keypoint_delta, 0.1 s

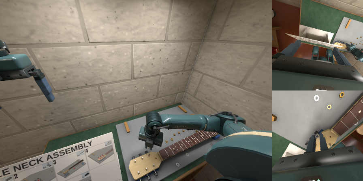R 69 519 256, -2 100 0, 95 2 -31, 14. L -314 162 198, 0 100 0, 93 0 37, 110. Base. Head -22 32. Camera 610, 0 53 85, 100 0 0

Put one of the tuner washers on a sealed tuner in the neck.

R462489471502500488497499511 L500500500 B500500500
